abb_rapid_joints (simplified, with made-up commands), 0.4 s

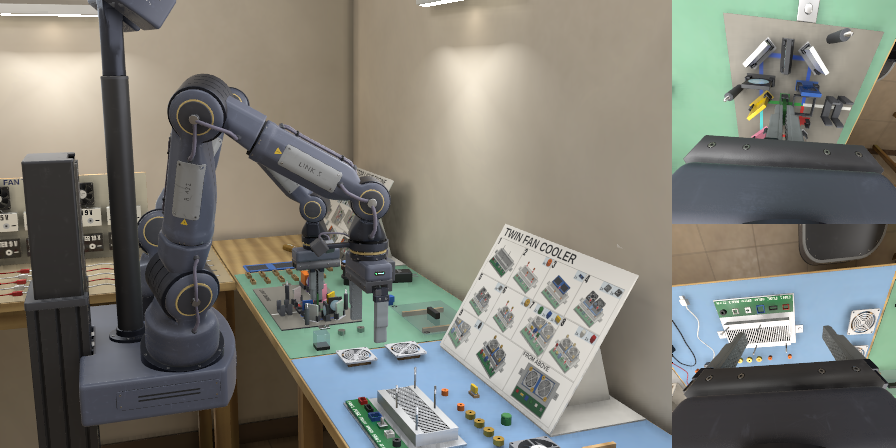R joints -14 6 -35 108 -18 61 -13, 360 -370 161, 0 0 -100, 0 100 0, 110. L joints -12 32 -6 111 -25 42 117, 425 171 43, 0 0 -100, -100 0 0, 4. Torso joints 470. Base. Camera -68 -1518 605, 30 93 -21, 95 -31 0
T_ROB_R: MoveAbsJ [-13.6,5.9,-34.6,108.4,-17.7,60.6,-12.8], v10, fine, tool0;
T_ROB_R: g_MoveTo 110.0;
T_ROB_L: MoveAbsJ [-11.9,32.3,-6.2,111.3,-25.4,41.6,116.7], v10, fine, tool0;
T_ROB_L: g_MoveTo 3.7;
Set_torso [469.8];
Set_base [0.0,0.0,0.0];

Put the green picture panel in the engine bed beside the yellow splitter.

T_ROB_R: MoveAbsJ [-13.6,6.0,-34.6,108.3,-17.7,60.7,-12.8], v10, fine, tool0;
T_ROB_L: MoveAbsJ [-11.6,33.7,-6.6,111.4,-25.7,40.0,116.8], v20, fine, tool0;
T_ROB_L: g_MoveTo 0.0;
Set_base [0.1,0.1,0.0];
